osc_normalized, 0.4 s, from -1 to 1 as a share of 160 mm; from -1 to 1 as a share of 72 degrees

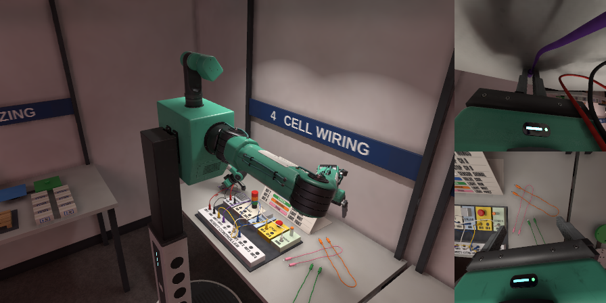R 434 -456 337, 34 8 -94, 22 -98 0, 110. L 433 397 16, -26 66 -70, -93 -37 0, 12. Base. Camera -509 -1103 1089, 50 76 -42, 83 -55 -1

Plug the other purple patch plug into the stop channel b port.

[0.000, 0.000, 0.000, 0.000, 0.000, 0.000, -1.00, -0.104, -0.125, 0.290, -0.004, 0.000, 0.003, 0.99, 0.000, 0.000, 0.000]
